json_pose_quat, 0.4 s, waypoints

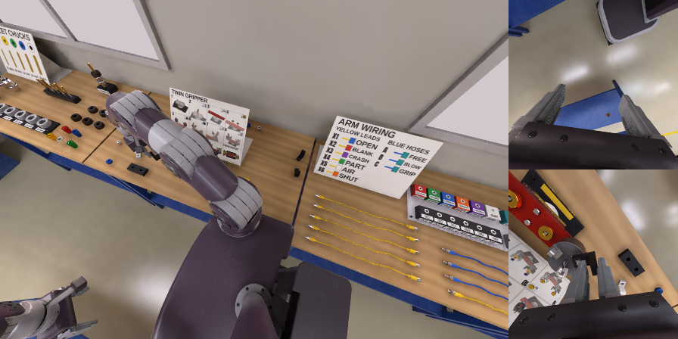R 565 -340 169, 0 0 -100, 50 87 0, 18. L 398 195 182, 0 0 -100, -84 54 0, 89. Base. Head -69 61. Camera -32 -63 856, 17 -46 -87, -93 -36 0
{"right": {"position": [0.565, -0.340, 0.169], "rotation": [0.000, 0.258, 0.966, 0.000], "gripper": 0.018}, "left": {"position": [0.398, 0.195, 0.182], "rotation": [0.000, -0.481, 0.877, 0.000], "gripper": 0.089}, "base": [0.000, 0.000, 0.000], "head": [-1.207, 1.058]}

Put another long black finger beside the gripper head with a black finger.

{"right": {"position": [0.536, -0.350, 0.219], "rotation": [0.001, 0.302, 0.953, 0.000], "gripper": 0.025}, "left": {"rotation": [0.000, -0.486, 0.874, -0.001]}, "base": [0.000, 0.000, 0.001]}
